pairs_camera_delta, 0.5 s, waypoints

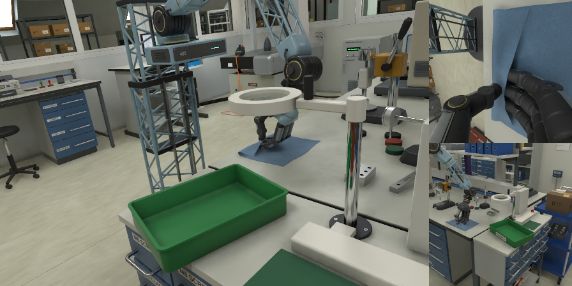R 176 -18 1062, -29 70 66, 66 64 -39, 0, tips 0 -9 174, 30 15 178, 0 13 176, -30 15 178. Camera 407, -11 -93 -35

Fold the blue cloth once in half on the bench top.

position x=+57 y=+14 z=-58 rotation rx=-0.1 ry=+0.1 rz=-0.2 thumb thumb_x=+0 thumb_y=+5 thumb_z=-3 index index_x=+0 index_y=+0 index_z=+0 middle middle_x=+0 middle_y=-8 middle_z=-3 ring ring_x=+0 ring_y=+0 ring_z=+1
